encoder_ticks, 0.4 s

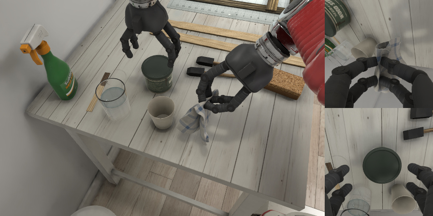R joints 104 11 -108 28 -72 88 16, 727 -217 123, 0 0 -100, -100 0 0, 97, tips 18 -57 147, 18 56 147, -18 57 147, -18 -57 147. L joints 116 -19 -116 77 -100 86 -102, 551 -123 120, 56 31 -76, -81 38 -44, 0, tips 19 8 144, 18 -6 143, -18 -7 144, -18 7 143. Torso joints 333. Camera 495 198 561, 27 -50 -82, -93 -37 -8
3228,2170,815,2371,1228,3044,2232,97,18,-57,147,18,56,147,-18,57,147,-18,-57,147,3364,1834,734,2921,915,3024,882,0,19,8,144,18,-6,143,-18,-7,144,-18,7,143,333

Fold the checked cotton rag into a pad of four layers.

3227,2170,815,2371,1228,3044,2232,97,18,-57,147,18,57,147,-18,57,147,-18,-57,147,3364,1834,733,2922,914,3023,883,0,18,-19,126,18,30,116,-18,30,116,-18,-30,116,333
